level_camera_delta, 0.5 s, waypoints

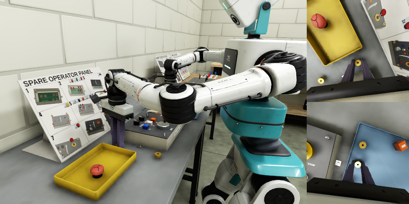R 98 389 1106, 0 100 0, 22 0 98, 24. L -125 393 707, 0 100 0, -74 0 68, 24. Base. Camera 407, 1 30 96, 100 -3 0

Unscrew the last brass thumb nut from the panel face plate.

R500501500500500500512 L500501500500501500512 B500500500
